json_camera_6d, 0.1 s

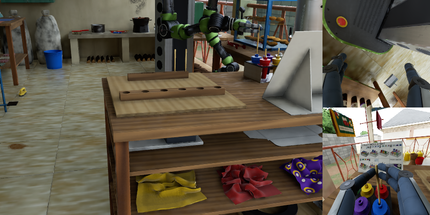R 438 -357 1482, 47 33 -82, -88 15 -44, 3, tips 0 -9 146, 12 11 147, -12 11 147. L 346 -126 2332, -34 78 52, -76 -56 34, 126, tips 0 75 145, 12 -74 147, -12 -74 146. Base. Camera 1179, 1 -94 -33
{"right": {"position": [0.438, -0.357, 1.482], "rotation": [0.026, -0.932, -0.360, -0.884, 0.146, -0.443], "gripper": 0.003, "thumb": [0.000, -0.009, 0.146], "index": [0.012, 0.011, 0.147], "middle": [-0.012, 0.011, 0.147]}, "left": {"position": [0.346, -0.126, 2.332], "rotation": [-0.558, 0.273, -0.783, -0.756, -0.557, 0.345], "gripper": 0.126, "thumb": [0.000, 0.075, 0.145], "index": [0.012, -0.074, 0.147], "middle": [-0.012, -0.074, 0.146]}, "base": [0.000, 0.000, 0.000]}

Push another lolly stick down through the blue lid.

{"right": {"position": [0.438, -0.349, 1.485], "rotation": [0.026, -0.932, -0.361, -0.884, 0.147, -0.443], "gripper": 0.000, "thumb": [0.000, -0.006, 0.145], "index": [0.012, 0.009, 0.146], "middle": [-0.012, 0.008, 0.146]}, "left": {"position": [0.346, -0.126, 2.332], "rotation": [-0.558, 0.272, -0.784, -0.756, -0.557, 0.345], "gripper": 0.126, "thumb": [0.000, 0.075, 0.145], "index": [0.012, -0.074, 0.147], "middle": [-0.012, -0.074, 0.146]}, "base": [0.000, 0.000, 0.000]}
